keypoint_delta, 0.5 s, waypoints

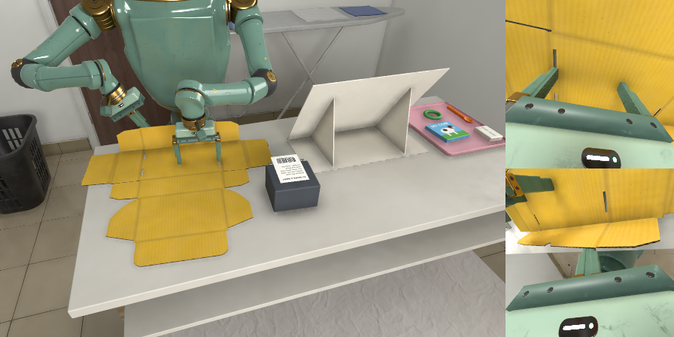R -348 548 913, 47 88 7, -87 47 -14, 0. L -170 605 821, 0 100 0, -99 0 -13, 110. Base. Camera 1400, 0 62 79, 100 1 0

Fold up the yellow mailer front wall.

R495503510500499500500499500 L501506501495501500505501500 B500500500
